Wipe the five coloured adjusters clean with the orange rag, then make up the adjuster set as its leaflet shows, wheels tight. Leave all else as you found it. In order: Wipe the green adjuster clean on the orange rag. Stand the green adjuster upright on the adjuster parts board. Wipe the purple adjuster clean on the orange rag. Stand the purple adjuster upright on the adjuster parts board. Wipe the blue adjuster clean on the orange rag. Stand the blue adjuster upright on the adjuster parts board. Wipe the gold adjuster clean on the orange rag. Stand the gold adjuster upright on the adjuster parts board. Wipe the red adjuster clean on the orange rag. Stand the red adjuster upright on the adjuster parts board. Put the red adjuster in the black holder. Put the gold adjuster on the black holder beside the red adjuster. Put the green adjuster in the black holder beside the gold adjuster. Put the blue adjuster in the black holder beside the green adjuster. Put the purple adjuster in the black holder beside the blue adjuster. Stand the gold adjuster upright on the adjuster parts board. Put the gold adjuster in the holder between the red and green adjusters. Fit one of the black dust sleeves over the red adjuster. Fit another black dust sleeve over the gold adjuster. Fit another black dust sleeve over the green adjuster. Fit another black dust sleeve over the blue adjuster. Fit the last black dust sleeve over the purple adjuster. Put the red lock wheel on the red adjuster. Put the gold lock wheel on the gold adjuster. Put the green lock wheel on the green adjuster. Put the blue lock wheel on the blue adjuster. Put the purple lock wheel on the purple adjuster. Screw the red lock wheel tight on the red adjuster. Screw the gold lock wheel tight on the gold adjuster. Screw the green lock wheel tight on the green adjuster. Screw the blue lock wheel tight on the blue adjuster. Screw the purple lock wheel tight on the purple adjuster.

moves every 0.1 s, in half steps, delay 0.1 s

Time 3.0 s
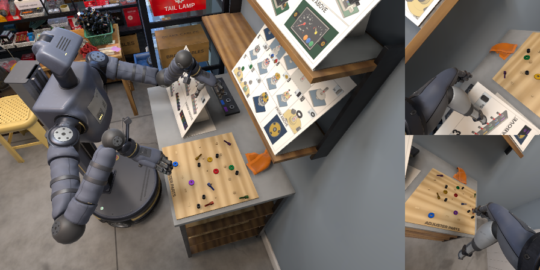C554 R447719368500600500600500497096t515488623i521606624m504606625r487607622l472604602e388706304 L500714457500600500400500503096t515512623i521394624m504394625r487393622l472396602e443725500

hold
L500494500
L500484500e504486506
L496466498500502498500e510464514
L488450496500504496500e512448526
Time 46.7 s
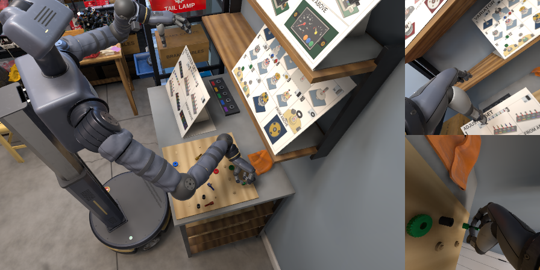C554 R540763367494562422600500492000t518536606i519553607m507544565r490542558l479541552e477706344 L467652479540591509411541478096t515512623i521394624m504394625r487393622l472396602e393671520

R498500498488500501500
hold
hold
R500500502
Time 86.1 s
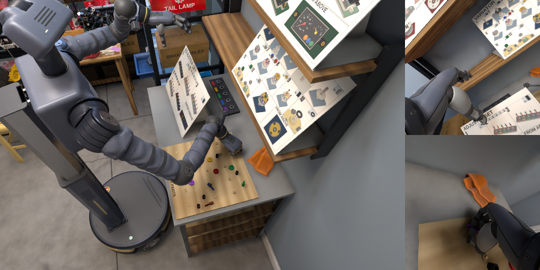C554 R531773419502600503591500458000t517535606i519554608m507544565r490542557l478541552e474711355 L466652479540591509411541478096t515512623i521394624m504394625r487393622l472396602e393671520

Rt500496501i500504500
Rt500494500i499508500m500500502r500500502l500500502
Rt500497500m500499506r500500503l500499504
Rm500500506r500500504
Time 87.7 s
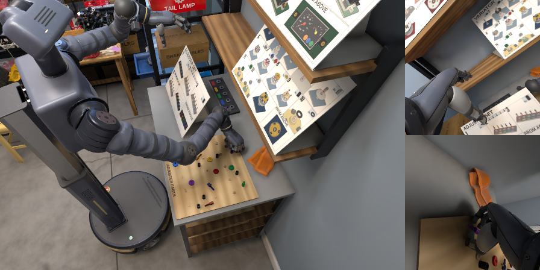C554 R531773418483591462591500459008t517530607i518563608m507543574r490540565l478539560e476704382 L466652479540591509411541478096t515512623i521394624m504394625r487393622l472396602e393671520

R500498500475500512500
hold
hold
R500500498
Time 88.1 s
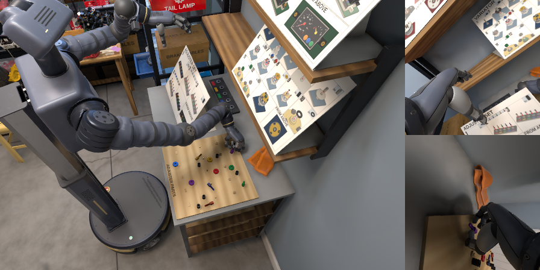C554 R531772418477583449591500459008t517530607i518564608m507543574r490540566l478539560e475701392 L466652479540591509411541478096t515512623i521394624m504394625r487393622l472396602e393671520

hold
Rt500505500i501495500
hold
Ri501495500
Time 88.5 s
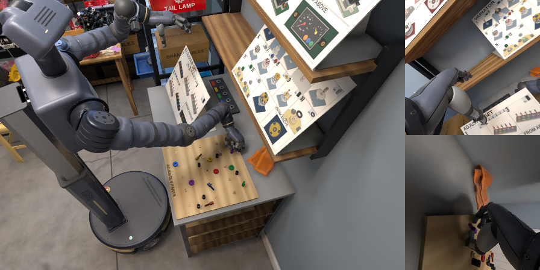C554 R531772418477583449591500459005t517532607i518562608m507543574r490540566l478539560e475701392 L466652479540591509411541478096t515512623i521394624m504394625r487393622l472396602e393671520

Ri500495500
Rt500501500i500495500
Rt500501500i500495500
Rt500502500i501495500
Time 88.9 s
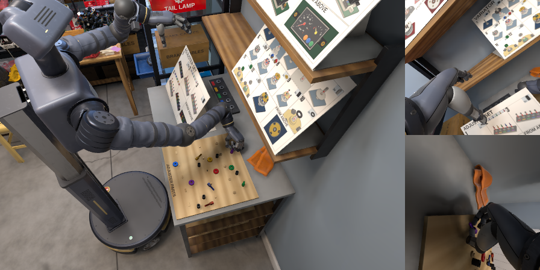C554 R531772418477583449591500459000t517535607i519556608m507543574r490540566l478539560e475701392 L466652479540591509411541478096t515512623i521394624m504394625r487393622l472396602e393671520

Rt500499499i500499499
Rt501502498i501498498m500500498r500500499l501500499
Rt501503497i501497497m500500497r500500497l501500497
Rt500504498m500500497
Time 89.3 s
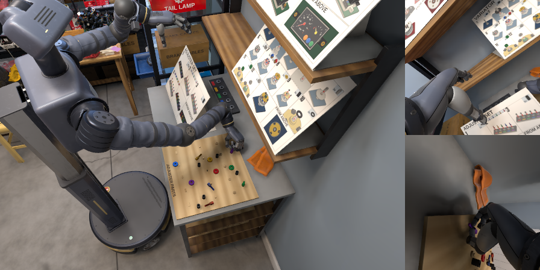C554 R531772418477583449591500459000t518535606i519554607m507543573r490540565l479539559e475701392 L466652479540591509411541478096t515512623i521394624m504394625r487393622l472396602e393671520

Rm500500497r500500497l501500497
Ri500497499m500500497r500500497l501500497
Rm500500497
Rm500500497r500500497l500500498
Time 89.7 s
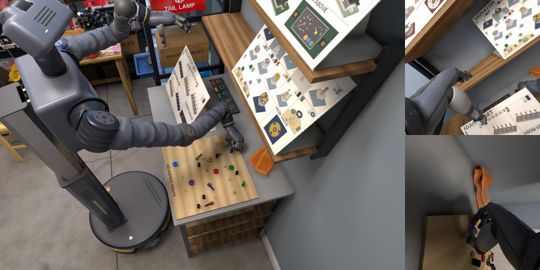C554 R531772418477583449591500459000t517536606i519554608m507543569r490540561l479539555e475701392 L466652479540591509411541478096t515512623i521394624m504394625r487393622l472396602e393671520

R500496500
R498490500502500498500t501503499m500500497r500501498l500501499
R498486500512500495500t501502500i500498499m500501499r500502499
R500484498527500488500m500501500r500502500l500501500e519518417
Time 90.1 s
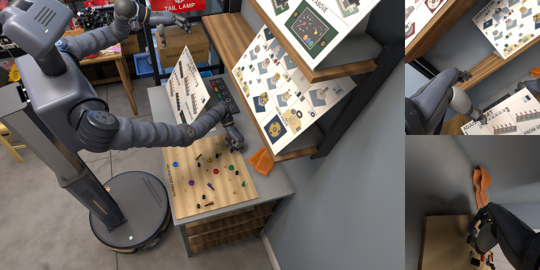C554 R530771418478584451591500459000t517536606i519554608m507543566r490540559l479540553e476702387 L466652479540591509411541478096t515512623i521394624m504394625r487393622l472396602e393671520

R500482494541500481500m500500502r500501501e519522391
R500482494555500477500t500503499i500497499l500500501
R500482494566500472500i501496498
R500484496572500468500t500504498m500501499r500501499l500501500
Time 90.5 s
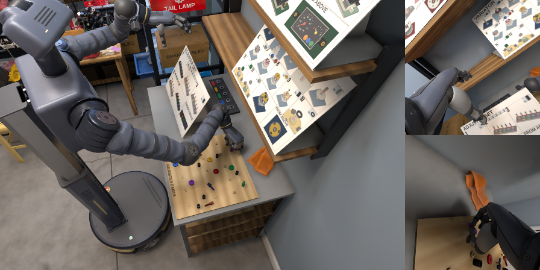C554 R531768419492598481591500459000t518536607i519554608m507544567r490541560l478540554e477708362 L467652479540591509411541478096t515512623i521394624m504394625r487393622l472396602e393671520

R498488498574500467500m500501498l500501499
R498494500574500467500i501496498r500501498
R500498502574500467500l500500499e454514403
R502498502574500467500m500500499
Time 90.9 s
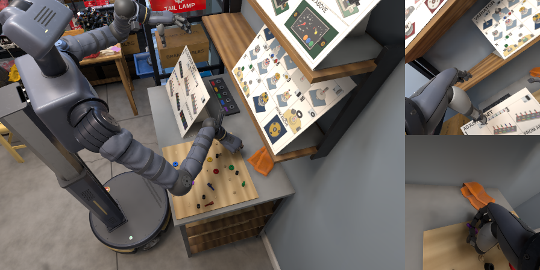C554 R532765420515593534591500459000t517536606i519554608m507544566r490542558l478541553e469712338 L466652479540591509411541478096t515512623i521394624m504394625r487393622l472396602e393671520

R502498502572500468500
R500500502557500475500
R498504500539500482500
R498502502521500491500t500503499i500497499l501500499
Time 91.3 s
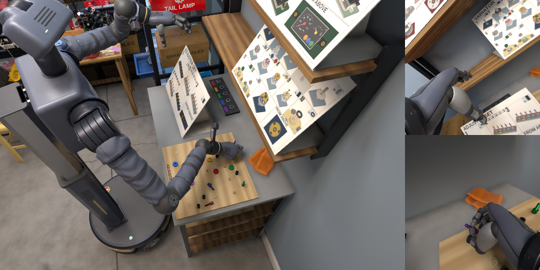C554 R533763422532564570591500459000t518538605i520551607m507544565r490542558l478541553e458717329 L466652479540591509411541478096t515512623i521394624m504394625r487393622l472396602e393671520

Re494504498
R502500500
Rt500503499
Ri500497499
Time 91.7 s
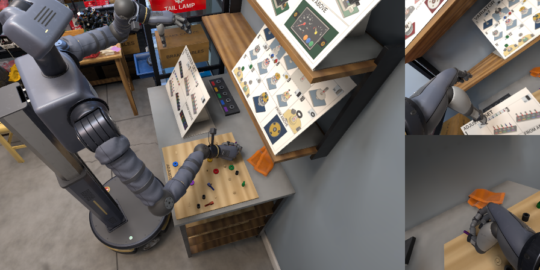C554 R533764422533559574591500459000t517539605i520550607m507544565r490542558l479541552e457717329 L466652479540591509411541478096t515512623i521394624m504394625r487393622l472396602e393671520

hold
R500498500t501503499
R500494500t501504499
R500484500
R500470500
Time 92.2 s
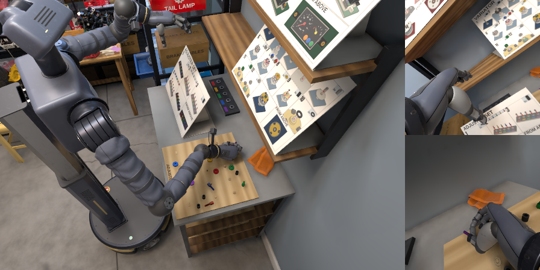C554 R533763422533559574591500459000t518539606i519550607m507544565r490542558l479541552e457717328 L466652479540591509411541478096t515512623i521394624m504394625r487393622l472396602e393671520

R500456502496498500500
R502442502488494505500i501497498e539462484
R502442504477488509500e555448485
R502454504463482514500e566442496
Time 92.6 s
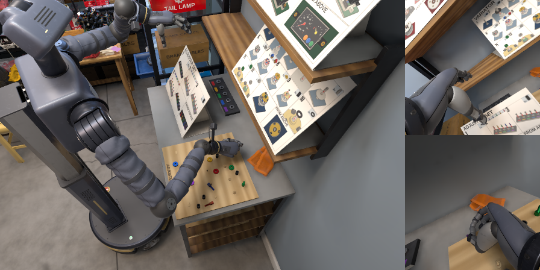C554 R533753422530564571592500461000t518539606i520550607m507544565r490542558l479541552e464710325 L466652479540591509411541478096t515512623i521394624m504394625r487393622l472396602e393671520

R502470506451476517500e567444512
R504480506441472518500i500497498e564448530
R504486508437470514500
R503488510437470512500
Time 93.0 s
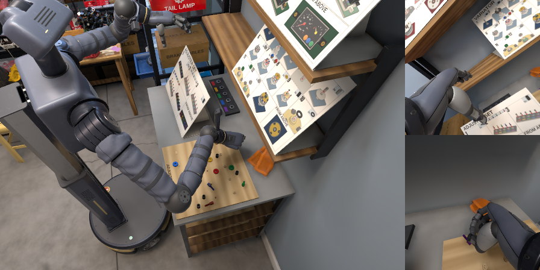C554 R533748423511588546598499478000t518539606i520550607m507544565r490542558l479541552e477700331 L466652479540591509411541478096t515512623i521394624m504394625r487393622l472396602e393671520

R503490510440472510500
R502492508448476505500
R500496506460482502500
R498498504476490499500
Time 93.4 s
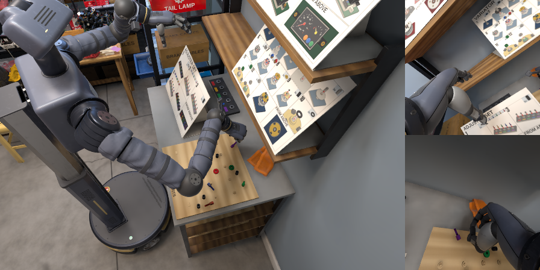C554 R533747423500600508600500497000t518539606i519550607m507544565r490542558l479541552e484696343 L466652479540591509411541478096t515512623i521394624m504394625r487393622l472396602e393671520

R500498500488494499500
hold
hold
hold
